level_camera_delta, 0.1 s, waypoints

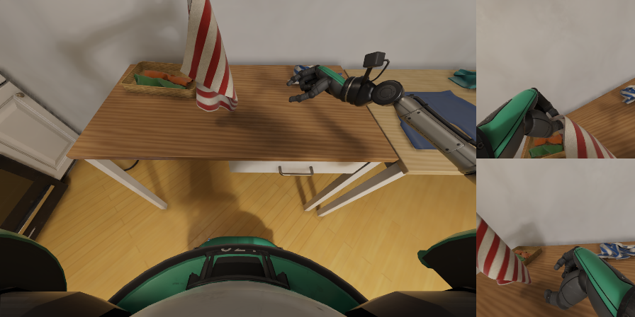R 164 296 432, -82 56 12, 0 -21 98, 28, tips 15 17 124, 15 76 125, 6 43 74, -10 41 66, -22 39 59. L -91 70 462, 17 89 42, 0 43 -90, 0, tips 15 -38 125, 17 -54 126, 6 -45 63, -10 -43 56, -22 -42 51. Base. Head 0 52. Camera 1306, 0 85 53, 100 0 0

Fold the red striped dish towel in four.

R491495487517500494499t500500500i500500500m500499499r500500500l500500499 L501499502500495500500t502477492i504521491m500500500r500500499l501501501 B500500500 E505497
